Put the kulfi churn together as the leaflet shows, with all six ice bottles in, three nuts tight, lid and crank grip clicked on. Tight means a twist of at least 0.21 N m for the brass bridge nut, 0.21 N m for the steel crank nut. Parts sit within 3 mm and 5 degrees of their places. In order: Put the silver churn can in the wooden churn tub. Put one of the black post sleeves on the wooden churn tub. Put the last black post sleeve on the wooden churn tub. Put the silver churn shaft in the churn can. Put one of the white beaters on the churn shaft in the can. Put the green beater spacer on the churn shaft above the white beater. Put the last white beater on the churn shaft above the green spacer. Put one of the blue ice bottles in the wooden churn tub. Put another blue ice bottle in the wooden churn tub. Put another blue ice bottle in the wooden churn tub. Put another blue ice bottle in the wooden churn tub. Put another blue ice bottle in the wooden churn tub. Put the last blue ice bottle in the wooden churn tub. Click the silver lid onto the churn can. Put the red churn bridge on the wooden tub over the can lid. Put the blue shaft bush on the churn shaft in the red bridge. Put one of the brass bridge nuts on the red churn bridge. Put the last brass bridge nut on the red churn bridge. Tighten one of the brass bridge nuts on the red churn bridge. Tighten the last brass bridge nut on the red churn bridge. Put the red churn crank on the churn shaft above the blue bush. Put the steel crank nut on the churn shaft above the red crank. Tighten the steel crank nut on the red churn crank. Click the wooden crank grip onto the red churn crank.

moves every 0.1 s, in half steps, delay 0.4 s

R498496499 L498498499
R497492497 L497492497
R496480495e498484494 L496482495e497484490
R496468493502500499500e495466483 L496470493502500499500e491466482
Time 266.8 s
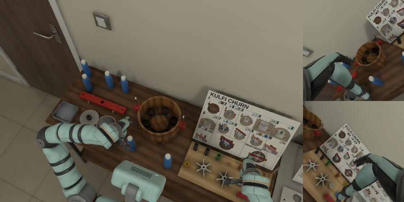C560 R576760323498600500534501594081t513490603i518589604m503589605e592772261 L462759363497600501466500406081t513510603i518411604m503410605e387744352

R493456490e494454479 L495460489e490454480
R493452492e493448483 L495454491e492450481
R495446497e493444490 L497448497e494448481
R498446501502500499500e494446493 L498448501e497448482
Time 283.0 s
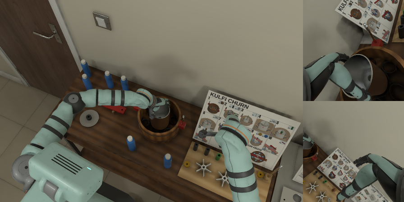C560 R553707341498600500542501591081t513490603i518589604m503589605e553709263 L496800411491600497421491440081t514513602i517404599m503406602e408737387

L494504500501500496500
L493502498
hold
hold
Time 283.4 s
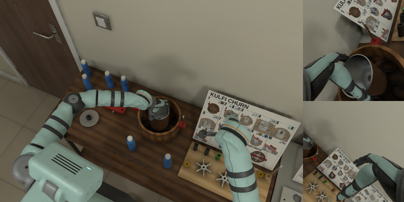C560 R553707341498600500542501591081t513490603i518589604m503589605e553709263 L496803410491600497421491440081t514513602i517404600m503406602e408738387

R497520505t500501500i500499500m500499500 Lt499484503i499518505m501508501
R498548515500502500500t500506501i500494501m500493500 L496496499t499493502i499508503m500504501
R502566522t500511501i500489501m500488500 Lt500501500i499500500m500499500
R504578526500502500500t500515501i500486501m500488500 L496492499t500501499i500499499m500499499
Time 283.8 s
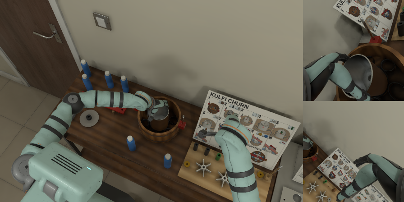C560 R553707341498600500542501591081t513490603i518589604m503589605e553709263 L495804410493600497421493440081t513514601i518404600m504406602e407739388

R502586529500504500500t500513500i500488500m500488500 L495470497t500501499i500499499m500498498
R503590530t500502500i500501500m500499500 L489446497500502500500t500501499i500498499m500498498
R501592533502504499500t500510500i500494500m500495500 L466436504502510499500t500504498i500496497m500496497
R499590534502504499500t500503500i500498500m500498500 L439438514501518498500t501510494i500491493m500491494
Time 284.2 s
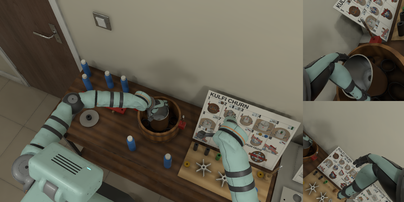C560 R553717344498600500543501590075t513495604i518583605m503583605e554712261 L495804410493600497421493440081t513515601i518403599m504406602e407739388

R497590532500504500500t500504500m500495500 L421448521499522498500i500493495
R496592530m500499500 L410458527499522498500t499506496i500496498e411484516
R500592527502502499500t501513498i500492499m500496499 L408464529499522498500t499502498e411488510
R500590523502504499500t500501500i500499500m500498500 L410464527499522498500t499501499
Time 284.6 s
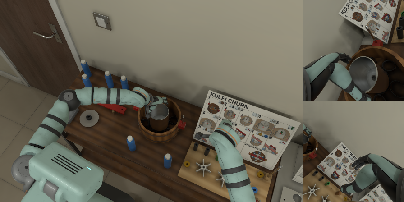C560 R555738351498600500545501589057t513506605i518575606m503575605e556718261 L492795411493600498419494442081t513517600i518401598m504403600e402734389

R502592520t500505500i500497500m500496500 L409460525499522498500
R502592520502504499500t499494500i500502500m500499500 L409456525501522498500
R500592523 L409460525502522499500
R499592525499504498500m500501500 L407464525500522500500
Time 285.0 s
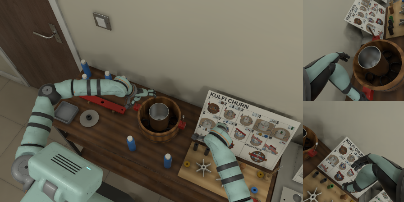C560 R555759358498600500547501588046t513512605i518570605m503571605e558725265 L474786417495600500410496456081t513526594i518394594m504395595e382730393

R500592521499504498500t500498500 L406462528499522498500
R502588514502504499500 L407458530499522498500
R501586504502504499500 L416462527500520500500
R499580498 L432468522500516500500
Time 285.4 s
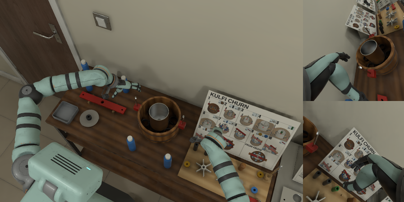C560 R556780363498600500550501587043t513512604i518568605m504568605e559734269 L455777422498600502404498472081t513526594i518395594m504395595e364729392

R499562498 L450476515500512500500
R499540498500502500500 L467486508500508500500
R499518498 L483492505
L494496500
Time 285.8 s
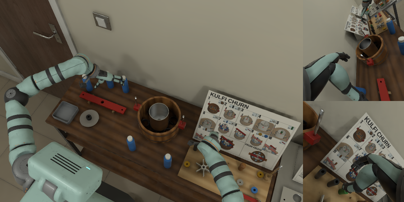C560 R556801367498600500552501585046t512510604i518569605m504569605e559745274 L436769429499600503401500487081t513526594i518395594m504395595e351728388

hold
hold
hold
hold
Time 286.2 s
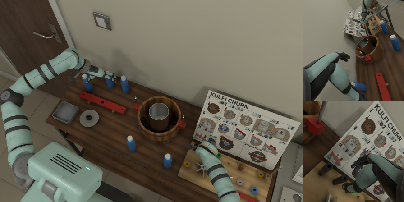C560 R556812367498600500553501585046t512510604i518569605m504569605e558751275 L428766431500600503400500494081t513526594i518395594m504395595e348728387

R499494498
L501498498
R498494499
hold
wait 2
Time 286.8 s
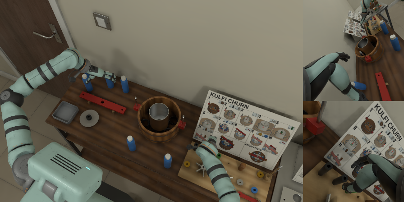C560 R556811367498600500553501585046t512510604i518569605m504569605e558751275 L428766431500600503400500494081t513526594i518395594m504395595e348728387

R500520500t500505500i500495500m500495500
R501544502
R500546500t500504500i500498500m500499500
R499538498t501514498i500492499m500497499e496518507
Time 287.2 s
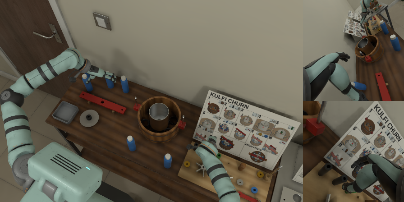C560 R556811367498600500553501585046t512510604i518569605m504569605e558751275 L429766431500600503400500494081t513526594i518395594m504395595e348728387

R498522499t500503500i500498500m500499500
R498504499t501510498i500492499m500495499
Rt500494501i500503501m500500501
hold
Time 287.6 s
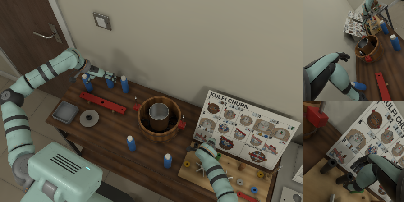C560 R556821367498600500553501585035t513517604i518564605m504565605e557756276 L429766431500600503400500494081t513526594i518395594m504395595e348728387

hold
Rt500504500i500494500m500495500
Rt500505500
Rt500505500i500493500m500494500
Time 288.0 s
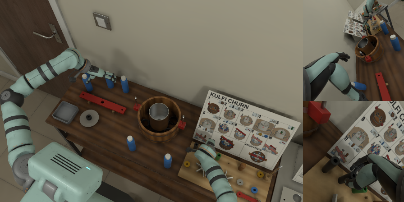C560 R556822367498600500553501585029t513520604i518561605m504562605e557756276 L429766431500600503400500494081t513526594i518395594m504395595e348728387

Rt500504500i500493500m500495500
Rt500504500i500493500m500495500
Rt500504500i500493500m500495500
Rt500504500i500493499m500495500
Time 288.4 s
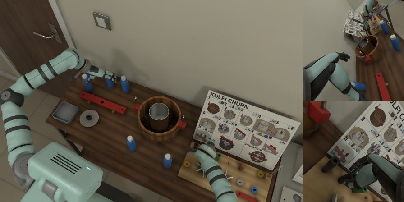C560 R556822367498600500553501585025t513520604i518557606m504559605e557756276 L429766431500600503400500494081t513526594i518395594m504395595e348728387

Rt500501500i500497499m500499500
Rt500506498i500496498m500499499
Rt500510497i499494498m500498498
Rt501512496i499493497m500497498
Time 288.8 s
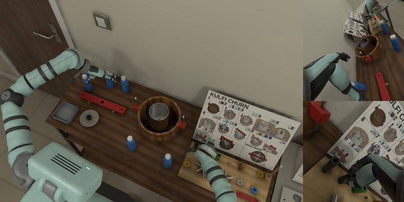C560 R556822367498600500553501585017t513523605i518551606m504554606e557756276 L429766431500600503400500494081t513526594i518395594m504395595e348728387

Rt501510497i499494498
Ri500493498m500495499
Rt501510498
hold
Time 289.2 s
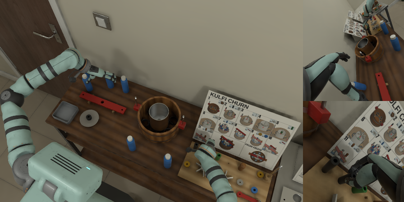C560 R556822367498600500553501585014t513524604i518549605m503554605e557756276 L429766431500600503400500494081t513526594i518395594m504395595e348728387

R499488498
R500472500
R500450500502498499500
R498426501500492500500
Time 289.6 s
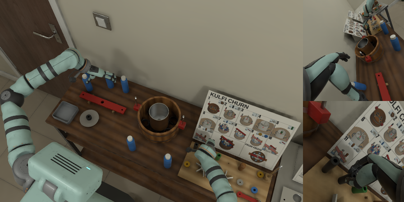C560 R556822367498600500553501585013t513525604i518548605m503553606e557756276 L429766431500600503400500494081t513526594i518395594m504395595e348728387

R489408505500488500500
R472400512500484500500
R457404525500482500500
R446420537500482500500
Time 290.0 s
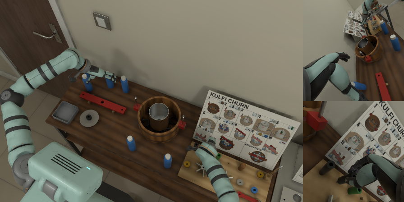C560 R556814368498600501552500585013t513525604i518548605m503553606e558753276 L429766431500600503400500494081t513526594i518395594m504395595e348728387

R434438545498482501500t501511497i499495498m501493497
R425450551498484501500
R420462553500484500500
R417470550502484499500
